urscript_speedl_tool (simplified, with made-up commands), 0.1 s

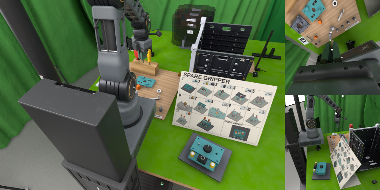R -38 537 815, -1 100 0, 64 1 -77, 7. Base. Camera 851, -5 71 70, 100 7 0

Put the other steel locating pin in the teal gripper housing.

speedl(in_tool([0.107, 0.211, -0.026, 0.00, 0.00, 0.00]), a=5)
rq_move(255)
set_base([0.000, 0.000, 0.00])
